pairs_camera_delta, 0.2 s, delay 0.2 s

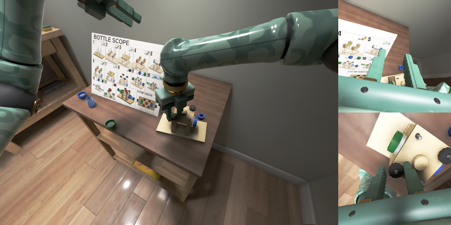R 18 11 458, 0 67 75, 89 -34 31, 31. L -107 -270 371, 64 5 77, 75 18 -63, 32. Base. Head 3 48. Camera 1221, 0 -67 -74

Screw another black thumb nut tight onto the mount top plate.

R: position x=+1 y=-4 z=-5 rotation rx=-0.1 ry=-33.0 rz=-36.3 | L: position x=+0 y=+0 z=+1 | base forward=+0 left=+0 turn_left=+0.0
